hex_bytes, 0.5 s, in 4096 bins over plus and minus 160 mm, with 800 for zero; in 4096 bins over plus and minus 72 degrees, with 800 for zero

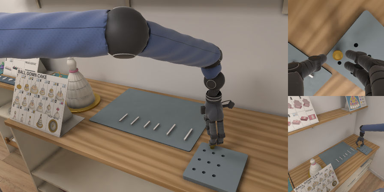R 223 708 875, 1 100 0, 9 0 -100, 42, tips 0 -33 177, 15 31 178, -15 32 178. Base. Camera 788, -5 49 87, 100 10 0

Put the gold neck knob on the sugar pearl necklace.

7F6816918800800800B89800800800800800800800800800800800800
